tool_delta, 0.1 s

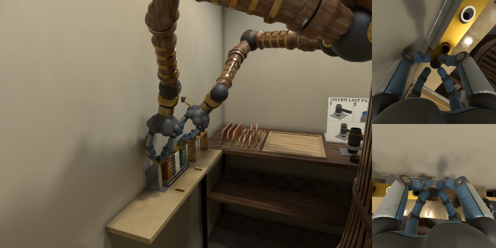R -34 388 1201, -62 75 21, 73 47 49, 28, tips 0 -24 175, 20 0 174, 6 24 175, -23 -6 175. L -126 391 967, -22 97 10, 64 7 77, 34, tips 0 27 179, 27 0 179, 0 -26 179, -27 0 179. Base. Camera 552, -1 27 96, 100 4 0

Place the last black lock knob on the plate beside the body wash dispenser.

R499501502500500500486t500500500i499500500m494496498r504507498 L500500500500500500499t500500500i500500499m500500500r500500499 B500500500
